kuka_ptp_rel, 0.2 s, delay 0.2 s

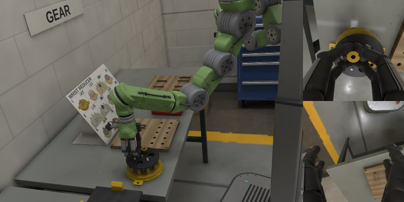R joints 31 -37 93 63 105 165 -16, 377 -371 145, 0 0 -100, 0 100 0, 126, tips 18 -74 147, 18 74 147, -18 74 147, -18 -74 147. L joints 59 31 7 78 114 155 166, 343 637 76, 0 0 -100, 37 -93 0, 0, tips 19 5 147, 18 -7 147, -18 -6 146, -18 7 146. Torso joints 766. Base. Camera -330 1333 761, 55 -71 -44, -82 -56 -14

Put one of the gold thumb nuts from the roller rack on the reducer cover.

L: PTP_REL {A1 -0.04, A2 -0.07, A3 -0.62, A4 0.23, A5 1.06, A6 -1.23, A7 1.09}
